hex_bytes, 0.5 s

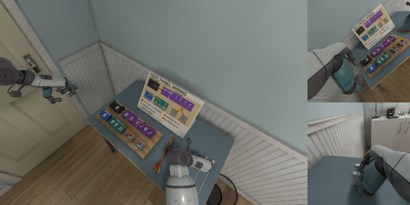R 336 883 252, 42 78 46, 77 -4 -63, 11, tips 24 36 134, 26 81 135, 9 54 93. L -432 575 454, 0 100 0, -77 0 -64, 17, tips 24 -32 134, 25 -85 135, 9 -54 93. Base. Camera 910, 3 80 61, 100 -3 0

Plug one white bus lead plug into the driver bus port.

8078888E37E67FE81DE7A800800800800800800800800800800800800800800800DAD800800800800800800800800800800800800
